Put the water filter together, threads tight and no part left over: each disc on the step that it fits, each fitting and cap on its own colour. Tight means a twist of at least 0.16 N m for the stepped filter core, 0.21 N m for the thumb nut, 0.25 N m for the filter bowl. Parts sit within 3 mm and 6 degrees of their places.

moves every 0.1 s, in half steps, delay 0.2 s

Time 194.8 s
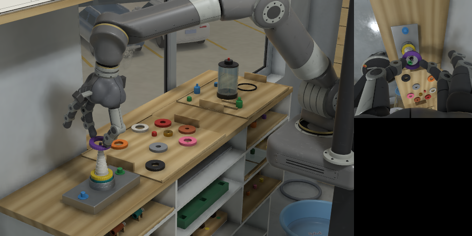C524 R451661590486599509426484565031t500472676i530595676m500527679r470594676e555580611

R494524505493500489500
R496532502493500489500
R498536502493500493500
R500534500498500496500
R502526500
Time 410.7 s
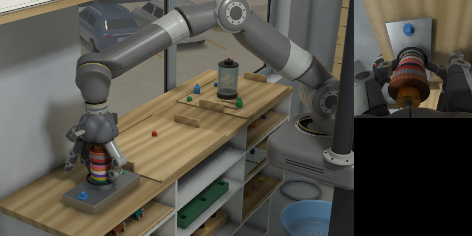C524 R450689591502600497425504566061t500457667i530602674m500541667r470606672e534592633

R500504500
R500506500
hold
R500502500
hold
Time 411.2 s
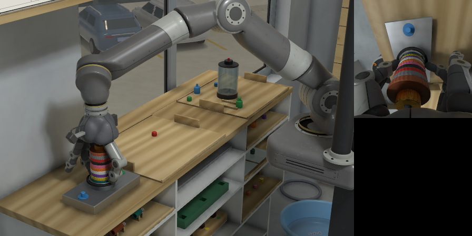C524 R450690591502600497425504566061t500457667i530602674m500541667r470606672e534592633

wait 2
Rt500504499i500503498m500495499r500501499
Rt500499500i500501500m500499500r500501500
Rt500499502m500502502
Rt500498505m500503505r500502499
Rt500496507m500505507
Rt500492508i500507496m500508509r500505497
Rt500492506i500513491m500506506r500511492
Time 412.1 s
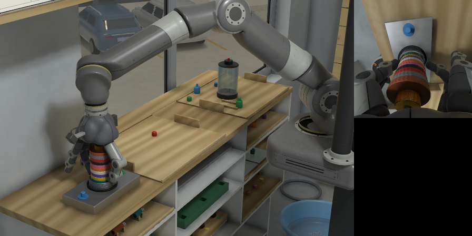C524 R450690591502600497425504566066t500455670i530602674m500544671r470607671e534592633

Rt500495504i500511492m500503504r500513490
R500500500t500500501i500510493m500499501r500510492
Ri500511491r500509492
Rt500502499i500510492r500508493
Ri500507494r500508493
